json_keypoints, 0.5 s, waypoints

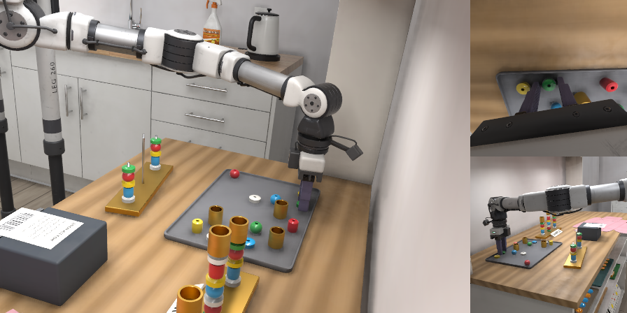R 880 207 20, 0 1 -100, 39 -92 -1, 35. Base. Camera 1141 -587 436, -45 81 -37, 85 52 9
{"arm": {"points": [880.7, 205.8, 140.3, 869.3, 232.1, 20.5, 891.0, 181.6, 20.0]}, "base": [0.0, 0.0, 0.000]}

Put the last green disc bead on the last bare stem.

{"arm": {"points": [880.6, 205.7, 140.3, 872.1, 225.7, 20.5, 888.3, 188.0, 20.1]}, "base": [-0.2, 0.1, 0.000]}
